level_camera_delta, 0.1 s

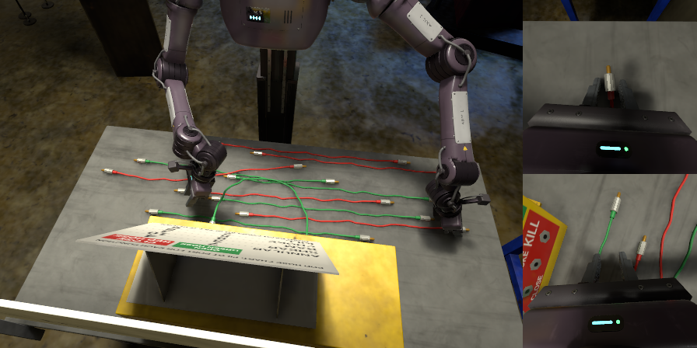R -240 884 486, -46 88 -14, -28 0 96, 31. L 594 941 404, 55 82 -14, -25 0 -97, 31. Base. Camera 956, -1 84 54, 100 1 0

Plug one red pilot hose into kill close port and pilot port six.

R501500500 L501503500500500500469 B500500500
